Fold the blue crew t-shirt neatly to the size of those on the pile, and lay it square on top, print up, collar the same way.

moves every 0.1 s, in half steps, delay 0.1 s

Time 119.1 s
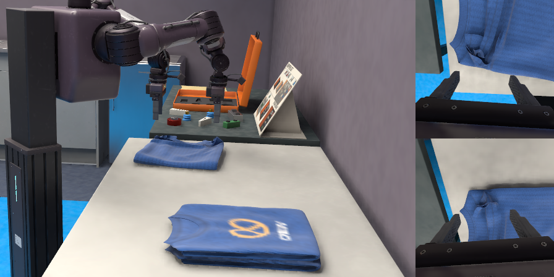C516 R513625765500600501493501400090e500534693 L457624766500600499496499400090e397525797

hold
L499498498
R497498495
hold
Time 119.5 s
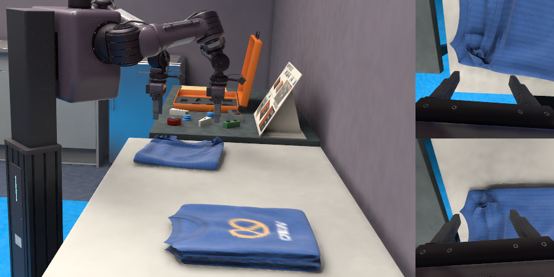C516 R514625765500600500493500400090e499534693 L457624766500600499496499400090e397525797

L499498496
hold
hold
hold
R496500480500502500460 L501498498500500500460
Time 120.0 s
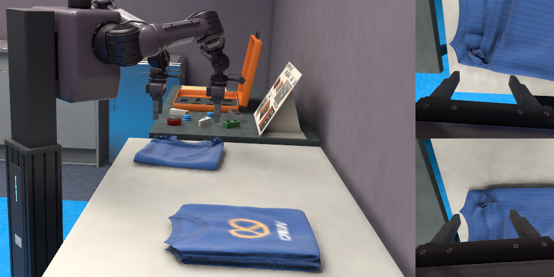C516 R514625765500600500493501400090e500534693 L457624766500600499496499400090e397525796

R493502460500502500460e521492471 L503498497500502500460
R493504448500502500460e526490462 L508500494500502500460
R492504443 L510500495
R491508439499502502500 L512502495500500500460
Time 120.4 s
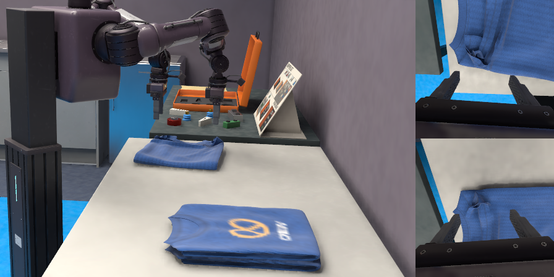C516 R512626758501600500492500400090e504532687 L458624766500600499495499400083e398525796

R487512438499504502460 L512504493500502500460
R484514435500504500462 L515504492501502498460
R481516430 L518504489501502498460
R478520420500502500500 L524510482500504500460
